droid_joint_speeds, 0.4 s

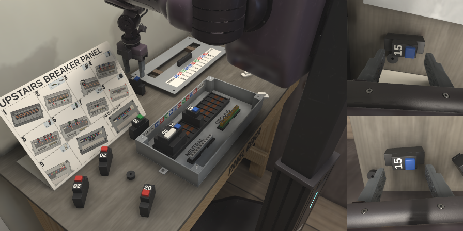R joints 91 100 -119 103 -62 -6 -14, 295 -516 923, 0 0 -100, 96 26 0, 60. L joints 88 3 -124 54 -60 17 -108, 584 64 920, 0 0 -100, -96 -28 0, 59. Torso joints 850. Base. Camera -269 659 1572, 55 -52 -65, -69 -72 -1

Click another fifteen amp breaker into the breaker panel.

[0.00, 0.00, 0.00, 0.00, 0.00, 0.00, 0.00, 0.45, -0.18, -0.10, -0.09, -0.23, 0.11, 0.02, -0.07, 0.46, 0.000, 0.000, 0.000, 0.000]
